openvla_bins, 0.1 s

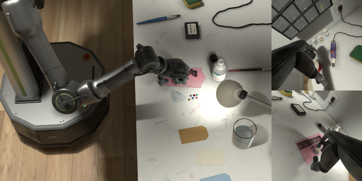R 148 -38 1791, 5 56 83, 92 -35 18, 22, tips 20 28 128, 20 84 130, 8 52 88, -12 48 78, -26 47 70. L 227 -692 1994, 6 55 83, -100 5 4, 114, tips 18 13 147, 25 -124 148, 5 -125 149, -15 -125 145, -33 -123 122. Camera 1488, -6 -56 -83

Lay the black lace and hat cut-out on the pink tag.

125 122 119 128 128 128 50 128 128 128 128 128 128 128 128 128 128 128 128 128 128 128 128 128 128 128 128 128 255 128 128 128 128 128 128 128 128 128 128 128 128 128 128 128
